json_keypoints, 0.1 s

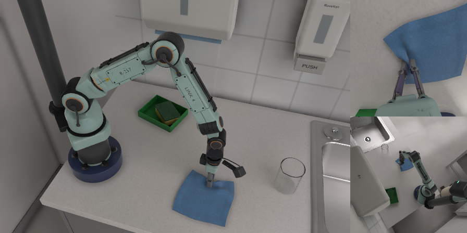R 284 -252 20, 0 1 -100, -77 -64 -1, 6. Camera -79 -688 839, 34 63 -70, 88 -47 1
{"arm": {"points": [283.1, -252.4, 139.7, 293.5, -243.6, 19.8, 273.8, -259.8, 19.6]}}

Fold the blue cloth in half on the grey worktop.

{"arm": {"points": [277.5, -256.4, 151.6, 290.9, -244.9, 32.2, 270.1, -262.0, 31.2]}}
